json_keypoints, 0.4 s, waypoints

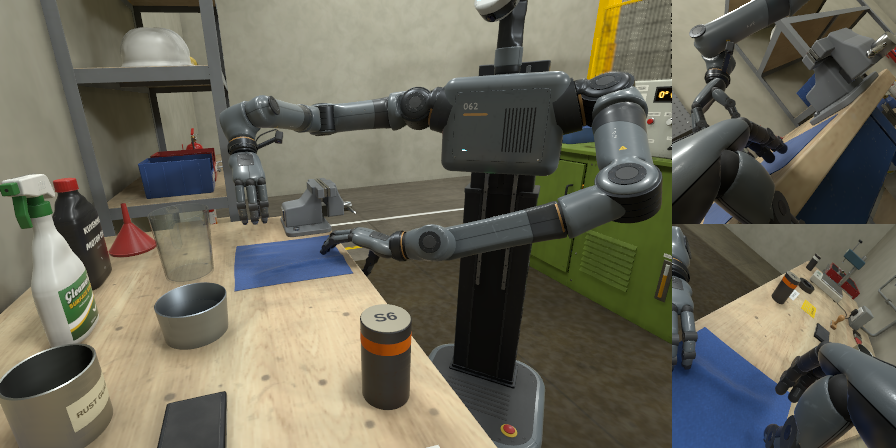R 569 -420 121, -1 0 -100, 71 70 0, 35, tips 17 23 123, 26 73 124, 6 76 124, -15 78 121. L 458 -262 -12, 4 -64 -76, -7 76 -64, 92, tips 17 8 124, 29 -101 125, 6 -101 125, -17 -101 121. Camera 1153 131 355, -81 -49 -32, -50 86 -4
{"right": {"points": [569.3, -419.8, 240.8, 549.2, -439.0, 120.9, 588.2, -400.4, 120.7], "thumb": [17.4, 23.4, 123.0], "index": [26.0, 73.5, 124.3], "middle": [5.6, 76.1, 124.1], "ring": [-15.3, 77.6, 121.2]}, "left": {"points": [452.2, -184.6, 79.7, 453.8, -219.1, -48.2, 461.3, -304.6, 24.2], "thumb": [17.1, 7.7, 123.5], "index": [28.6, -101.0, 124.7], "middle": [5.6, -101.4, 124.5], "ring": [-17.5, -101.3, 121.0]}}

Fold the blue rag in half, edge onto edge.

{"right": {"points": [569.4, -419.9, 240.6, 545.9, -442.4, 120.7, 591.7, -397.0, 120.5], "thumb": [17.2, 16.4, 123.8], "index": [26.2, 76.9, 124.8], "middle": [5.6, 77.4, 124.4], "ring": [-15.6, 77.4, 121.2]}, "left": {"points": [452.4, -184.2, 73.2, 453.9, -218.3, -54.9, 461.6, -304.0, 17.3], "thumb": [17.0, 7.6, 123.6], "index": [28.8, -100.7, 125.2], "middle": [5.6, -101.7, 124.6], "ring": [-18.0, -101.6, 121.0]}}
